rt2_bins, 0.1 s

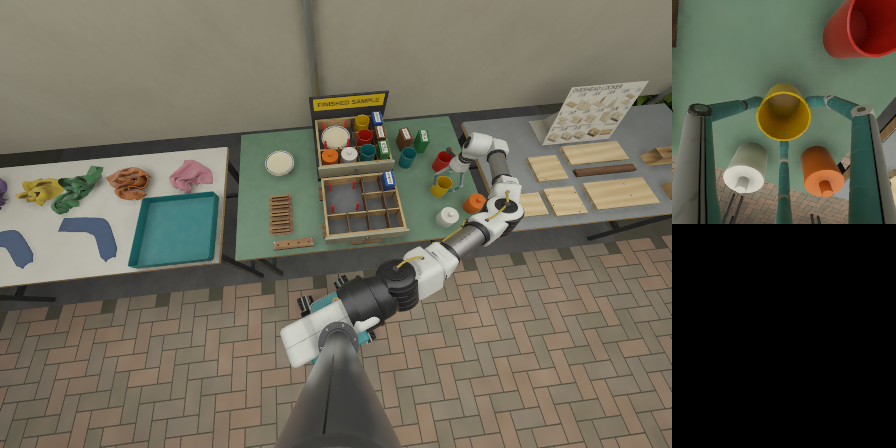R 347 -797 79, 0 0 -100, -44 -90 0, 73, tips 0 -42 199, 37 21 199, -37 22 199. Base. Camera 43 -39 1082, 32 -15 -93, -44 -90 -1

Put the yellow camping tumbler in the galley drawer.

0 128 128 132 128 128 128 172 128 128 128 128 128 128 128 128 128 128 128 128
